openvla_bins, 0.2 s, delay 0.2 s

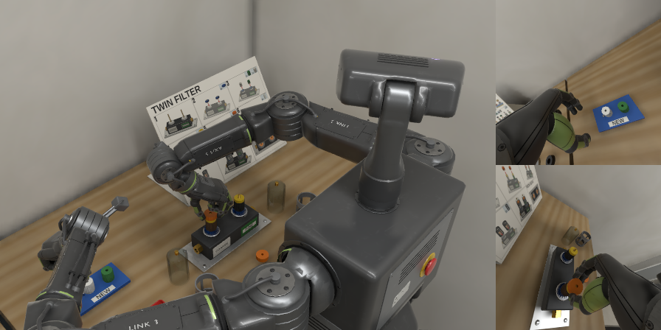R -91 119 1324, -1 78 62, 91 -25 32, 25, tips 15 26 124, 24 67 125, 6 66 125, -10 42 57, -22 41 52. L -370 223 1150, 0 78 62, 84 35 -43, 47, tips 15 -16 124, 24 -78 125, 6 -77 125, -10 -40 66, -22 -39 60. Base. Camera 1862, 1 -78 -62

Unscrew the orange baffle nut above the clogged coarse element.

128 128 128 128 61 75 27 128 128 128 128 128 128 128 128 128 128 128 128 128 129 128 128 128 128 128 128 128 125 128 128 128 128 128 128 128 128 128 128 128 128 128 128 128 128 128 128
